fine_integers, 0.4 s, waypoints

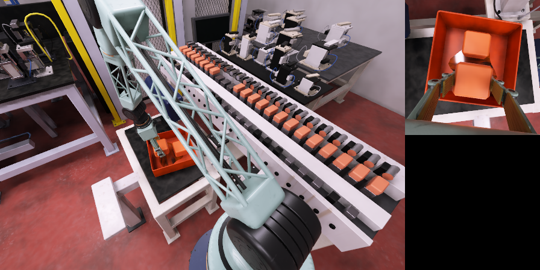R 731 18 718, -5 -17 -98, -97 25 1, 99. Base. Camera 44 165 1582, 54 -38 -75, -57 -82 0
73137,1808,71840,18299,-23644,1554,9917,0,0,0

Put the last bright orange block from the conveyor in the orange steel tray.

73054,1966,66163,18335,-23690,1638,8971,-2,0,3
